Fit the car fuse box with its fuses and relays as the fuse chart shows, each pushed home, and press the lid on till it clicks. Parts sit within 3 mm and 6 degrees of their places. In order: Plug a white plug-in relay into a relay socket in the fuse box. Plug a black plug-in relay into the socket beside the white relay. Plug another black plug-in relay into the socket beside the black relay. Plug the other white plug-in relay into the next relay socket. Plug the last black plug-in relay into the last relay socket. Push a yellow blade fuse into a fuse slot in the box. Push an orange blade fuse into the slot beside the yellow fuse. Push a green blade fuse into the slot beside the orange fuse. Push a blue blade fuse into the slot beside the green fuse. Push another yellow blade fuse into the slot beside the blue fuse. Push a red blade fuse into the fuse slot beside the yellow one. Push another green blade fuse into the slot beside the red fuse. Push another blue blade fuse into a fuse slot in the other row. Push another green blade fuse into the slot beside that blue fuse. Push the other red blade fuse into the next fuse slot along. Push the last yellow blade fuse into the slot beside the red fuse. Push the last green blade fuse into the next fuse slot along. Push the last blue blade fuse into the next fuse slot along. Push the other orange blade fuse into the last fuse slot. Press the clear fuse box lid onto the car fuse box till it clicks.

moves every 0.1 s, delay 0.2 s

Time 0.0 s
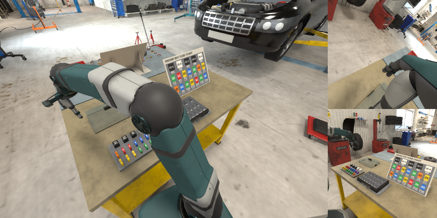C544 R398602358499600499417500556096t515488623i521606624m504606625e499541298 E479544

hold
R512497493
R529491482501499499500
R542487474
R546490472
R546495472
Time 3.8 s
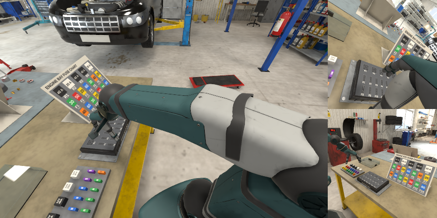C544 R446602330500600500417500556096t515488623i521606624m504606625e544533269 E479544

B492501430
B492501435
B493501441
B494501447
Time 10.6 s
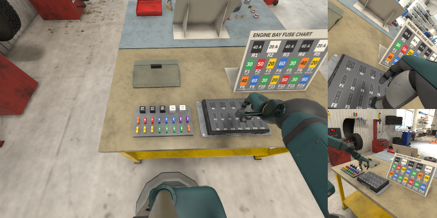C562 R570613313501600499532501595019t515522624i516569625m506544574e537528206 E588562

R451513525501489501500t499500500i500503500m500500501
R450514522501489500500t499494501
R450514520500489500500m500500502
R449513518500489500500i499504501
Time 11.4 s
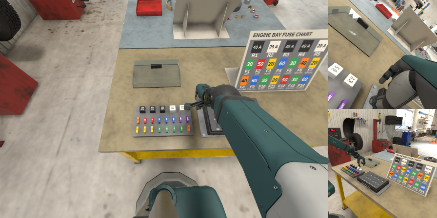C562 R531625329501600500500500600019t515523624i515571625m506544574e534531221 E588562

R485503502
hold
hold
hold
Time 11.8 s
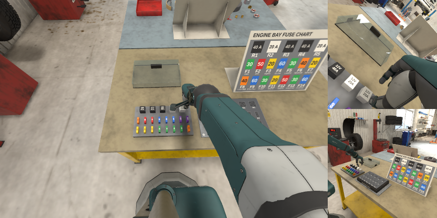C562 R525626330500600500497500600020t515523624i515571625m506544574e532532224 E588562

hold
R500518502
R500535504
R501537503
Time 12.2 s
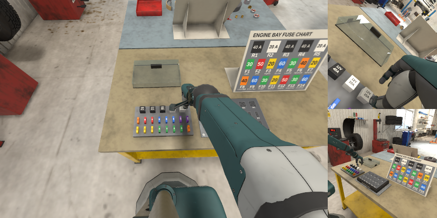C562 R525631331500600500497500600020t515523624i515571625m506544574e532532226 E588562

R500526501
R500517499
R500511499
R500505499
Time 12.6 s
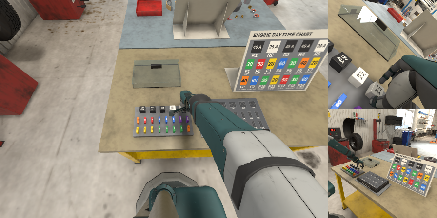C562 R525641331500600500497500600020t515523624i515571625m506544574e532535232 E588562

R500501500
hold
hold
Rt500506500i500494500
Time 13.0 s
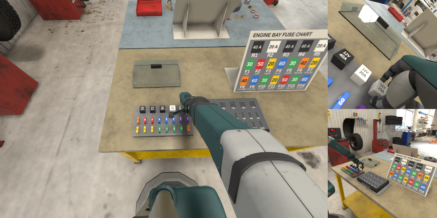C562 R525642331500600500497500600020t515523624i515571625m506544574e532536233 E588562

Rt500512500i500488500
Rt500512500i500488500
Rt500500499i500498499
Rt501505498i501494497m500500498
Rt501509497i502490496m500500497
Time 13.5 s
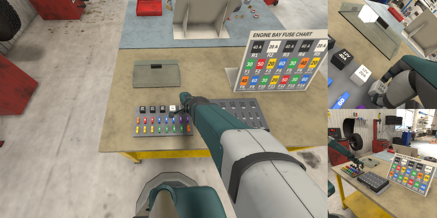C562 R525642331500600500497500600013t515527625i515566627m506544574e532536233 E588562

R500499500t501512497i502490497m500500497
R500493500t501513497i502489497m500500497
R500485500m500500497
R500470501m500500497
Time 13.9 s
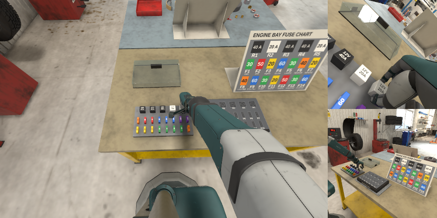C562 R525641331500600500497500600012t515527624i516565625m506544571e532535232 E588562

R500460502m500500497
R500462504
R500473505m500500497
R500486504
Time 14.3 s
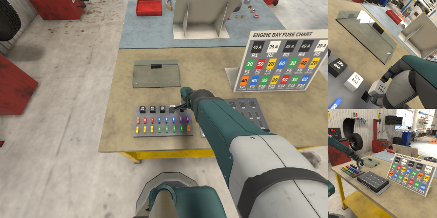C562 R525627332500600500497500600012t515527624i516565625m507544567e532533226 E588562

Rm500500497
hold
hold
Rm500501498 B502500500
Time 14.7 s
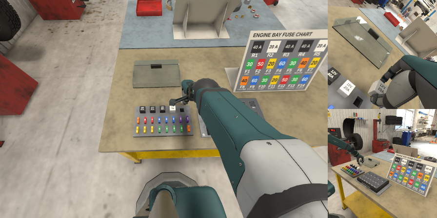C562 R525624333500600500497500600012t515527624i516565625m507544564e532532225 E588562

B510500500
B521500500
B532500499
B542500499
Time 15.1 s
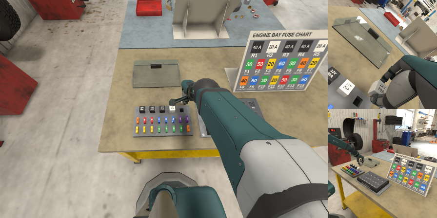C562 R525624333500600500497500600013t515527624i516565625m507545562e533532225 E588562

B550500499
B557500500
B563500499
B567500500
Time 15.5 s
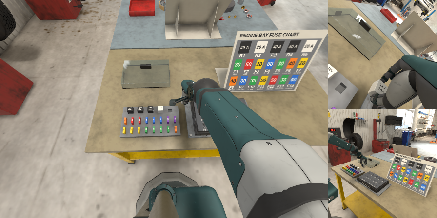C562 R525624333500600500497500600013t515527624i516565625m507545562e533532225 E588562

B569500499
B569500500
B566500500
B562500500
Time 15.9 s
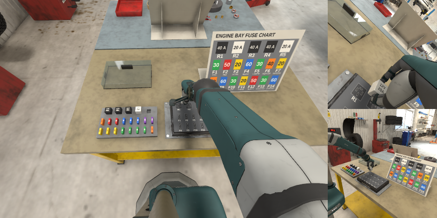C562 R525624333500600500497500600013t515527624i516565625m507545562e532532225 E588562

B557500499
B551500499
B542500500
B532500500
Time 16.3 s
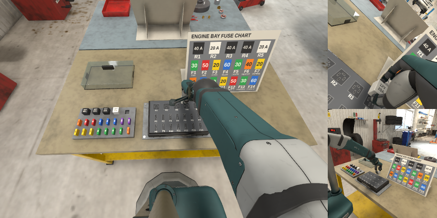C562 R525624333500600500497500600013t515527624i516565625m507545562e532532225 E588562

B520500500
B510500500
hold
hold
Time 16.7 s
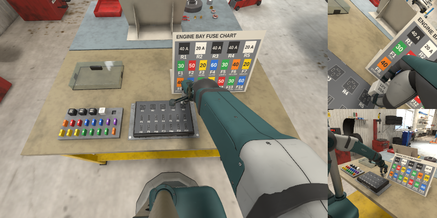C562 R525624333500600500497500600013t515527624i516565625m507545562e532532225 E588562

hold
hold
R499509499t502515496i501488497
R498517499500499500500t503517495i502485496
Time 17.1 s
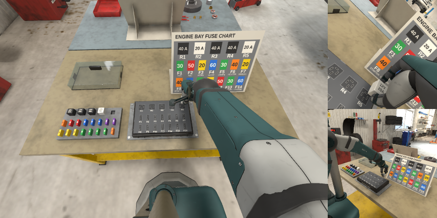C562 R525624333500600500497500600013t515527624i516565625m507545562e532532225 E588562

R498519499
R499515500t502517495i502483495
R500509499501500500500i502483495
hold
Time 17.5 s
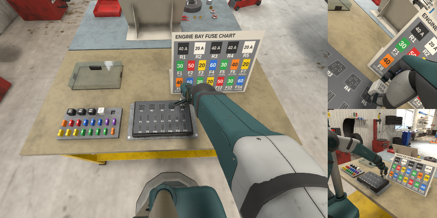C562 R524630333500600499496501600012t516528624i515566625m507545562e532533228 E588562

hold
hold
hold
hold
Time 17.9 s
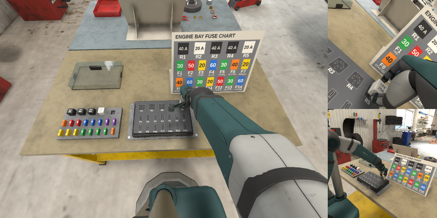C562 R524632333500600500496500600012t516528624i515566625m507545562e532533228 E588562

R500499500
R501499500
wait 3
R500500500t500517495
R500501500
R500504500
